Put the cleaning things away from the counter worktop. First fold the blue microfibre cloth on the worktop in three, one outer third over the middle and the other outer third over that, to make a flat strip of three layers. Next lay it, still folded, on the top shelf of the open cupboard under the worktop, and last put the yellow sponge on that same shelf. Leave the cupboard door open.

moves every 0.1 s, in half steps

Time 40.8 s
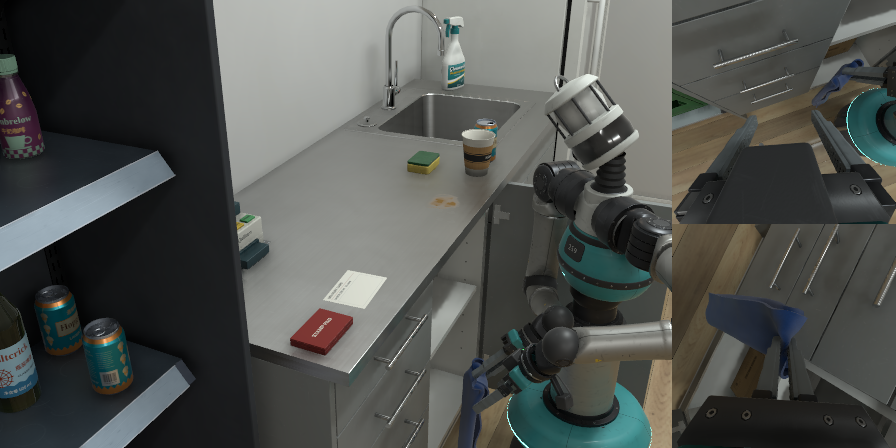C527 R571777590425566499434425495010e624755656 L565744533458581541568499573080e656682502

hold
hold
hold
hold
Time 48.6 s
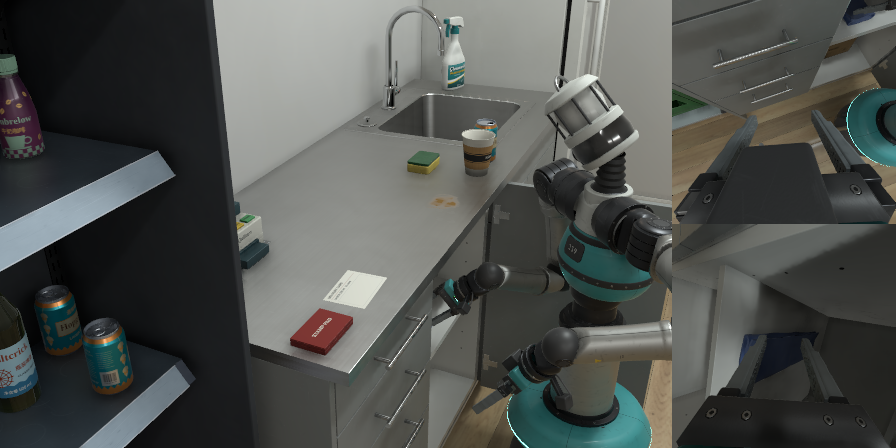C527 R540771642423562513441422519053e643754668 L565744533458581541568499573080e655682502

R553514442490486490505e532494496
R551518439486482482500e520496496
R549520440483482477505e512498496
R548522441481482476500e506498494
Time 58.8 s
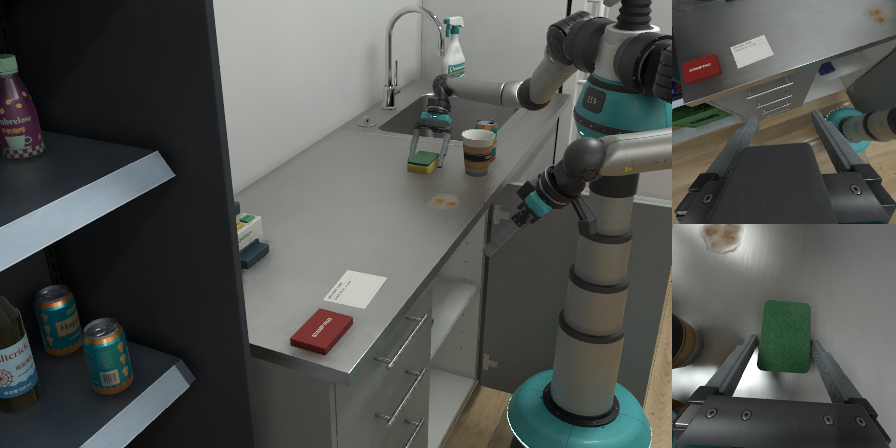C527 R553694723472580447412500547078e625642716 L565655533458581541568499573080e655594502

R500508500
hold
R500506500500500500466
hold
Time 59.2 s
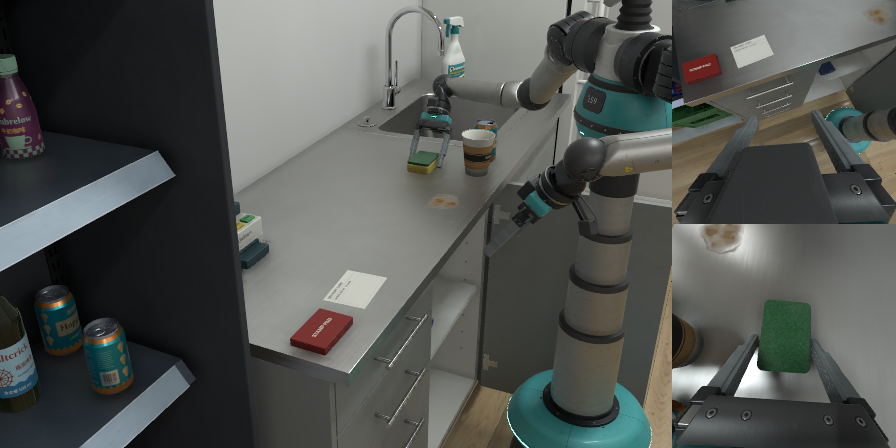C527 R553694723472580447412500547070e625642716 L565655533458581541568499573080e655594502

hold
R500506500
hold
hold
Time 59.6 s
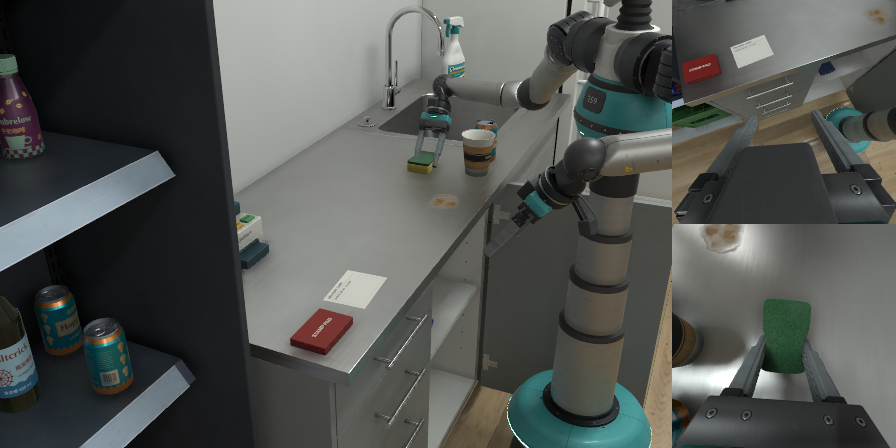C527 R553694723472580447412500547046e625642716 L565655533458581541568499573080e655594502

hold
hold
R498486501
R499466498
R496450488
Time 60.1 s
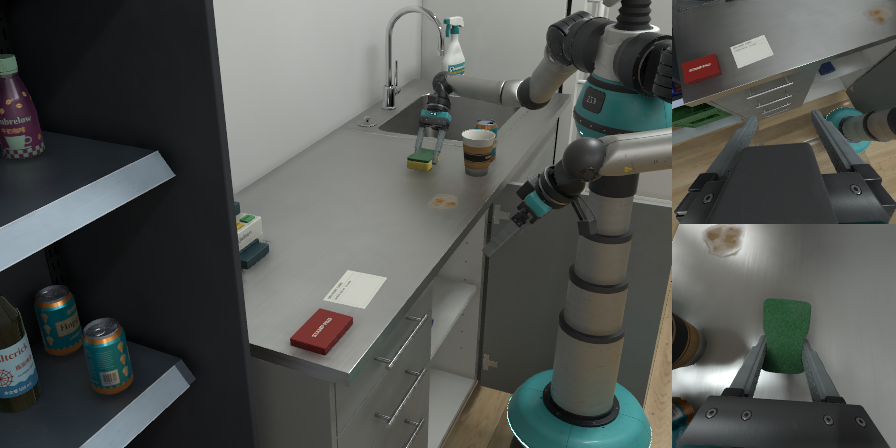C527 R553691723472580447412500547049e626641716 L564655533458581541568499573080e655594502

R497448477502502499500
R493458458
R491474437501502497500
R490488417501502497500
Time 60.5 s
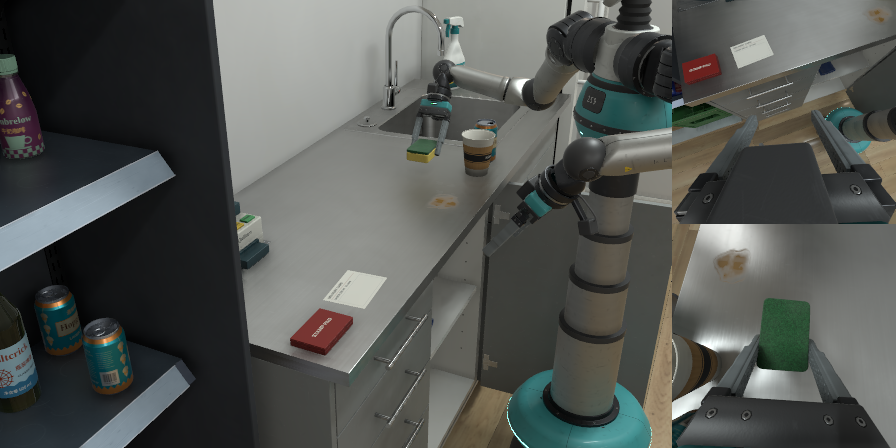C527 R552682716472581449412500548062e629642715 L564655533458581541568499573080e655594502

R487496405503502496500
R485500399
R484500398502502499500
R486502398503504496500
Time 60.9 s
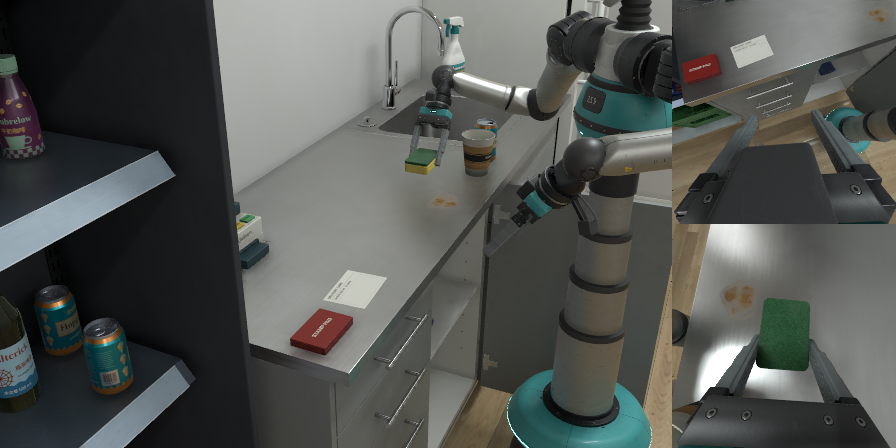C527 R549681692473583451413501550065e630648710 L564655533458581541568499573080e655594502

R485500399
R486502398501502497500
R489502399504502498500
R497502402504502500500
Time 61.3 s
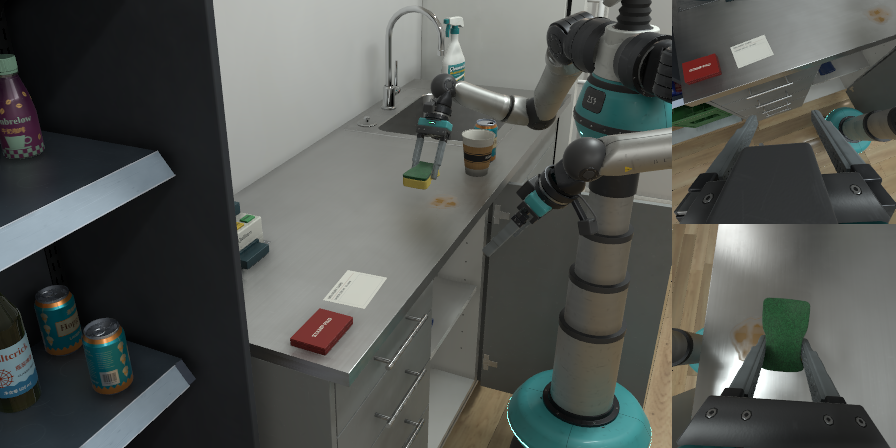C527 R546681669474585454414502552046e626652704 L564655533458581540568499573080e655594502

R507504403504500500500
R519508404503500501500
R529510405504500503500
R538510405506498503500e509518466
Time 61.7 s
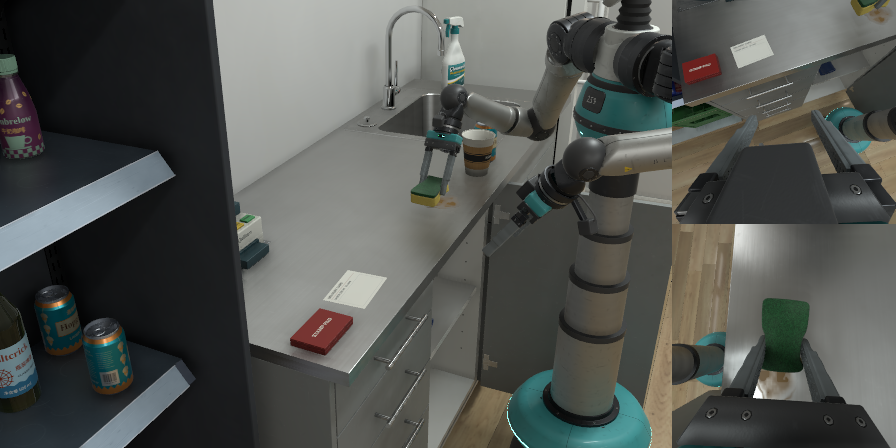C527 R550683648473586457415499552046e625657697 L564655533458581541568499573080e655594502

R541510408507496505500
R541512408506496503500
R541512408506496503500e518532427
R541512408506498503500e530534404
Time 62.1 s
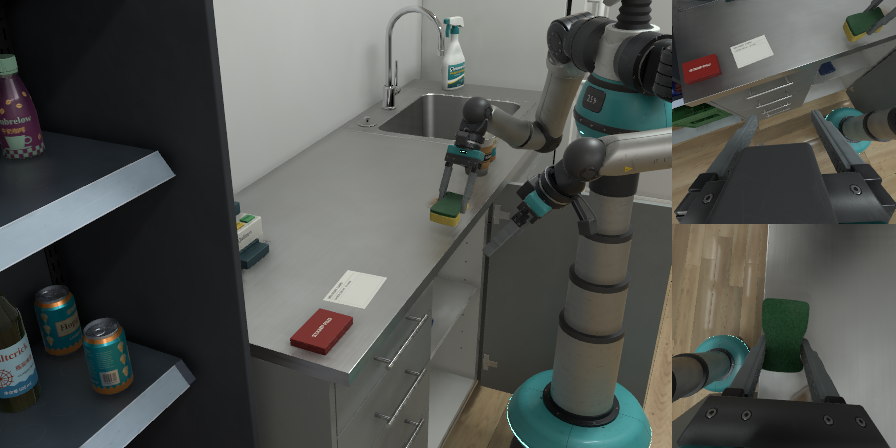C527 R558685630471587461414494550046e627662685 L564655533458581541568499573080e655593502

R543512407506498503500e542528391
R540510410506496503500e550516387
R539510416506496503500e551506400
R532510428505498504500e546498421
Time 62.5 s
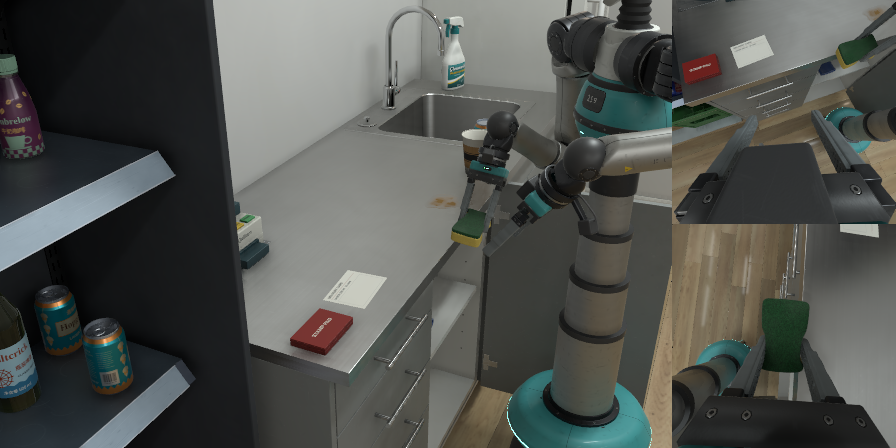C527 R568687607469588464413489547046e637666661 L564655533458581541568499573080e655593502

R525508446504500503500e535494443
R513504470503500501500
R504502491
hold
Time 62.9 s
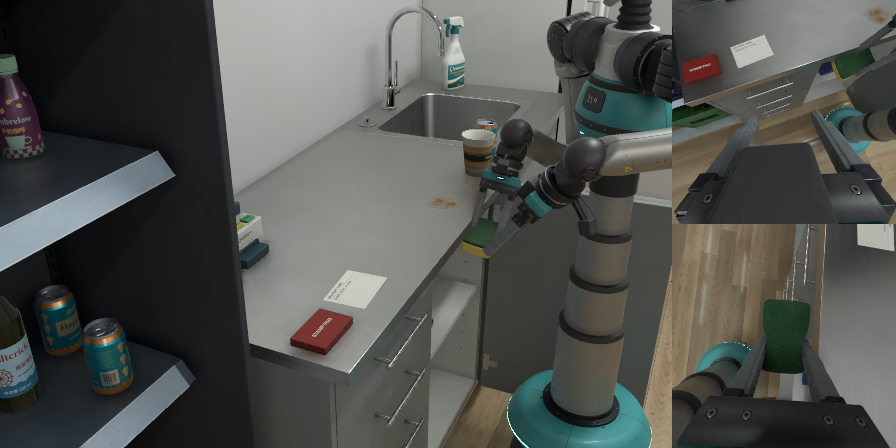C527 R572688600468589466413487547046e641665654 L564655533458581541568499573080e655594502

hold
hold
R500504500 L500504500
R500510500e501510502 L500510500e500512500
R501518502e500520500 L500518500e502520499
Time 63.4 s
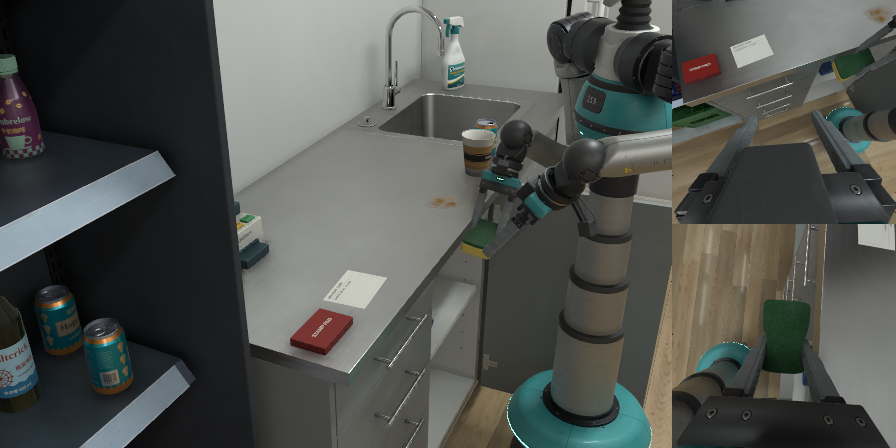C527 R572689600468588466413487547046e642666654 L564656533458581541569499573080e655595502

R500524500e500528500 L500524500e502526499
R500530500e500532500 L500528500e502532499
R500536500e500538500 L500538500e500538500
R500542500e501540502 L500544500e500540500
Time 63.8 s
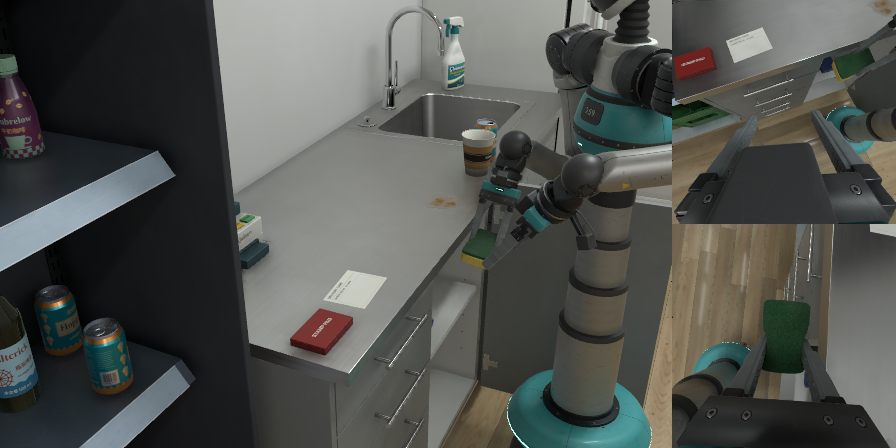C527 R572696600468588466413487547046e642673654 L565663533458581541568499573080e655602502

R500548500e504540503 L500548500e500540500
R500550500e504540503 L500548500e500542500
R500546500e503540501 L500544500e500542500
R500540500e500540500 L500540500e500540500
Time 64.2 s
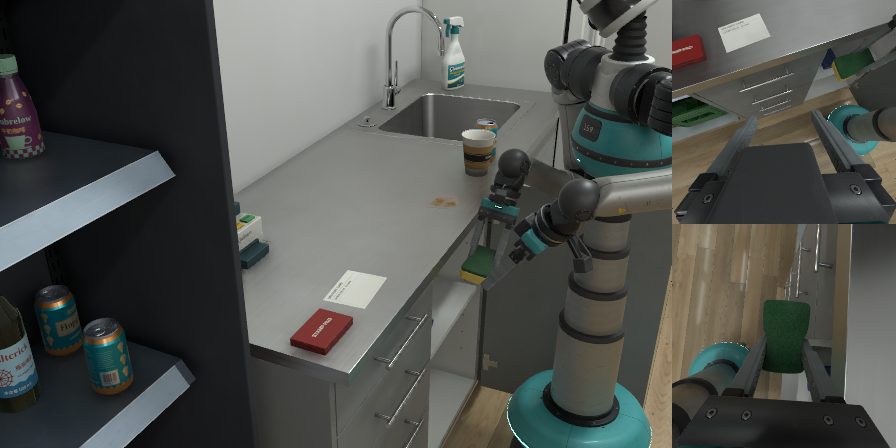C527 R572707600468589466413487547046e642682654 L565674533458581541568499573080e655611502

R500538500e500540500 L500540500e500540500
R500538500e500540500 L500540500e500540500
R500538500e500540500 L499538498e500540500
R500540500e500540500 L500538500e500540500
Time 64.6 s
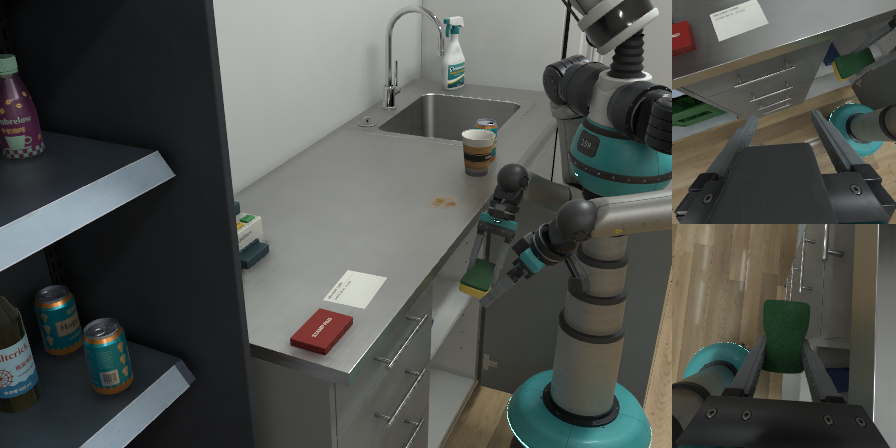C527 R572716600468588466413487547046e642691654 L564683533458581541568499573080e655620502

R500538500e500540500 L500538500e500540500
R500540500e500540500 L500540500e500540500
R500540500e500540500 L500540500e500540500
R500540500e500540500 L500540500e500540500
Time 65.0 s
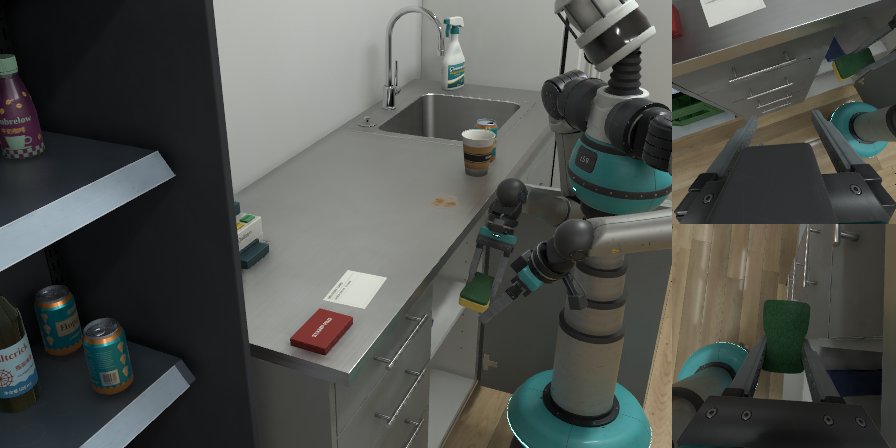C527 R572724600468588466413487547046e642700654 L564691533458581541568499573080e655629502

R500538500e500540500 L500538500e500538500
R500540500e500540500 L500542500e500538500
R500540500e500540500 L500540500e500540500
R500540500e500540500 L500538500e502540499
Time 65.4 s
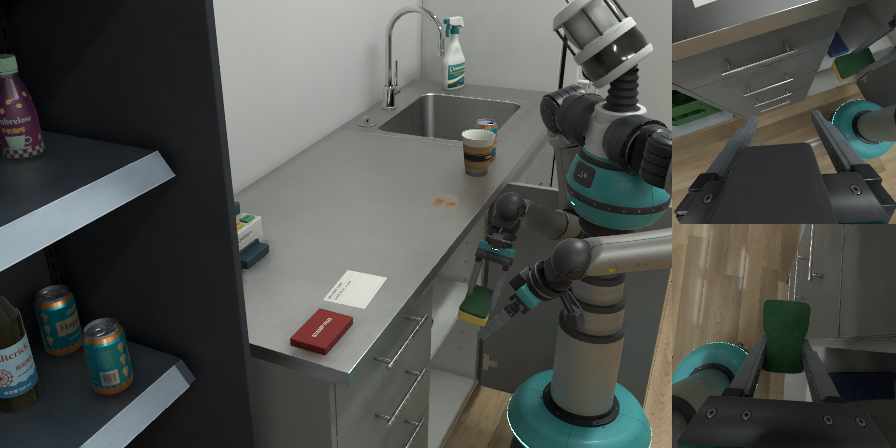C527 R572733600468588466413487547046e642709654 L564700533458581541569499573080e655637502

R500538500e500540500 L500538500e502540499
R500538500e499540498 L500538500e500540500
R500540500e500540500 L500542500e500540500
R500540500e500540500 L500540500e500540500
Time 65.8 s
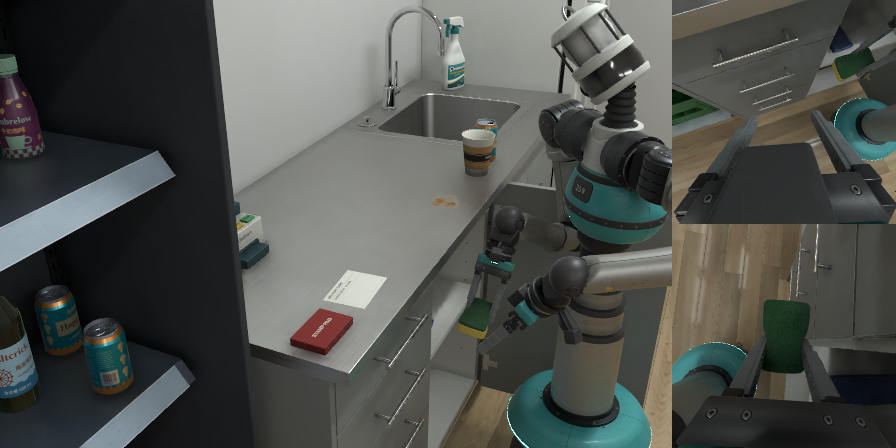C527 R572742600468588466413487547046e642718654 L564709533458581541568499573080e655646502

R500542500e500540500 L500542500e500540500
R500538500e500540500 L500538500e500540500
R500540500e500540500 L500538500e500540500
R500540500e500540500 L500540500e500540500
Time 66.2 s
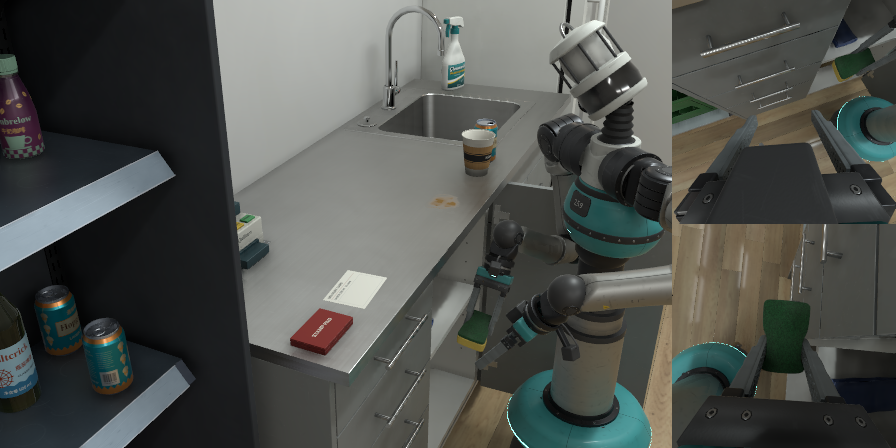C527 R572751600468588466413487547046e642727654 L565718533458581541569499573080e655655502

R500540500e500540500 L500542500e500540500
R500538500e500540500 L500540500e500540500
R500538500e500540500 L500538500e500540500
R500538500e500540500 L500538500e500540500
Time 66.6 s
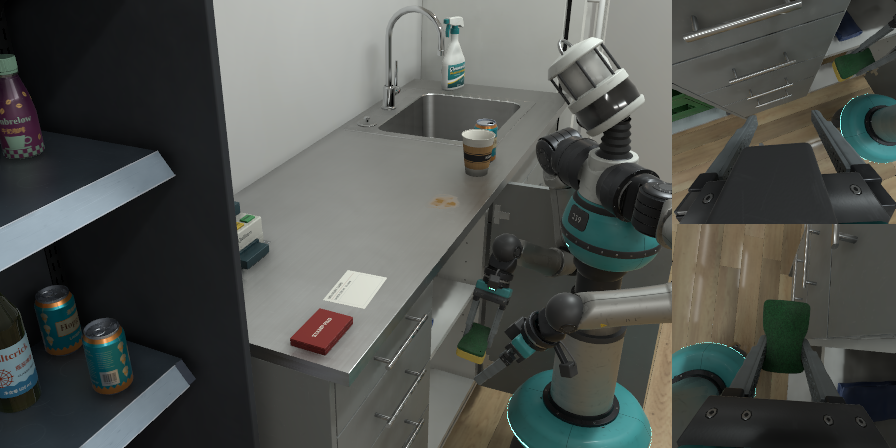C527 R572759600468589466413487547046e642735654 L564726533458581541569499573080e655664502

R500538500e500540500 L500540500e500540500
R500540500e500540500 L500540500e500540500
R500542500e500540500 L500540500e500540500
R500540500e500540500 L500538500e500540500
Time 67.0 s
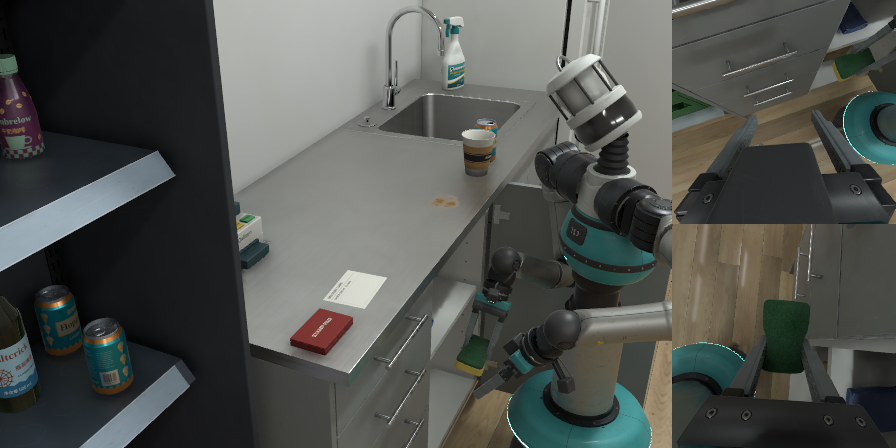C527 R572769600468588466413487547046e642744654 L564736533458581541568499573080e655673502

R500536500e499540498 L500536500e502538499
R500530500e496540497 L500532500e503538501
R500524500e495536496 L500524500e503534501
R500518500e498524496 L500518500e502522499
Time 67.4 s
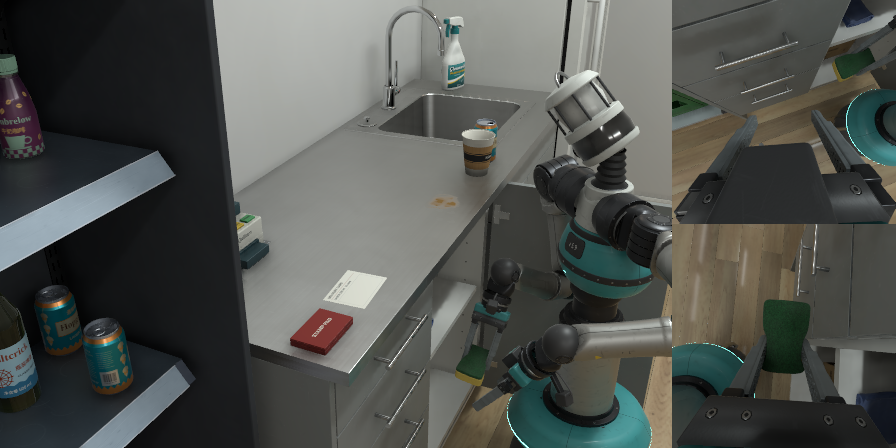C527 R572776600468589466413487547046e641753654 L565743533458581541568499573080e655681502

R500510500e500512500 L500510500e500510500
hold
R500502500
L500502500
hold
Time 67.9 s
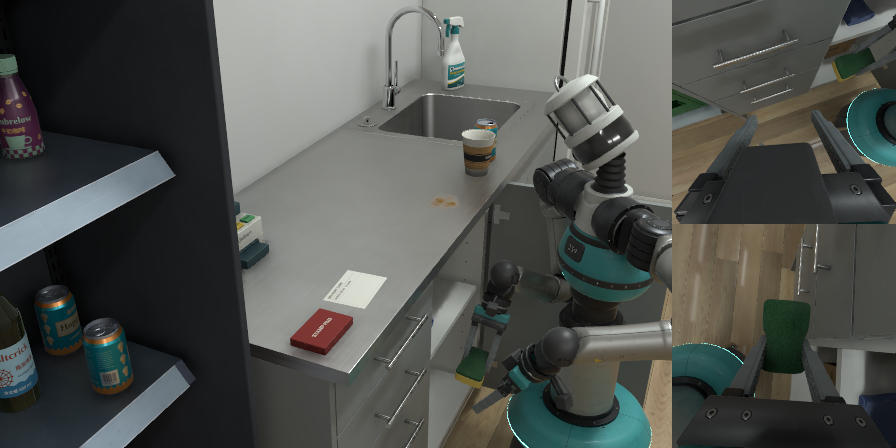C527 R572777600468588466413487547046e641754654 L565744533458581541568499573080e655682502

hold
R495510525
R490518553503504501500
R487522573503506501500
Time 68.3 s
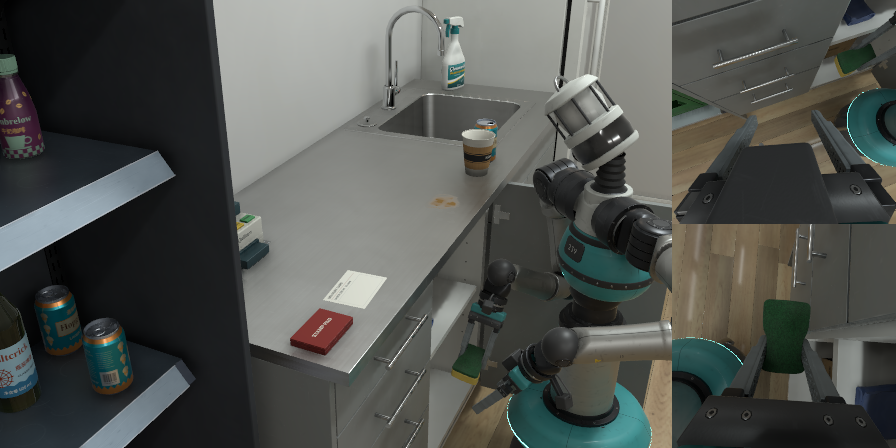C527 R570779607467589468414486549046e642754657 L564744533458581541568499573080e655682502

R483524582503508501500e512498552
R474518582501514502500e508496545
R466508577500520504500e507496530
R461496566499526507500e505498513
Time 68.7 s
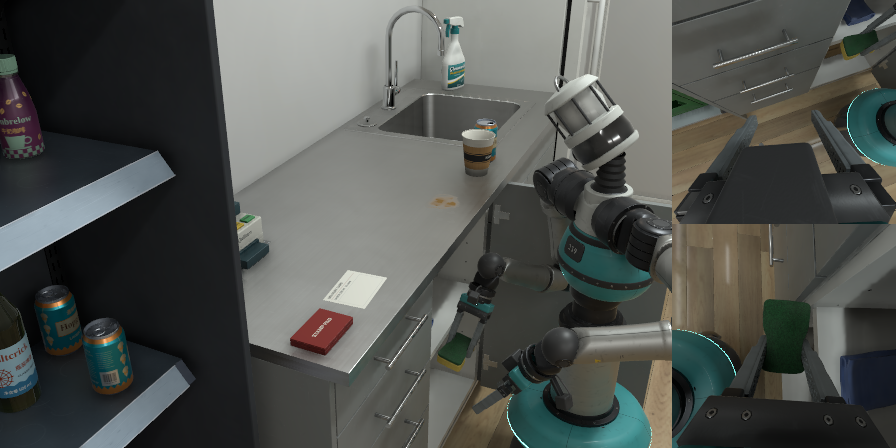C527 R564782625462588472421484559046e645754666 L565744533458581541568499573080e655682502

R453486557498532510500
R450482550499534512500e502502465
R449480548499534512500e501502454
R450480550499534512500e491502466
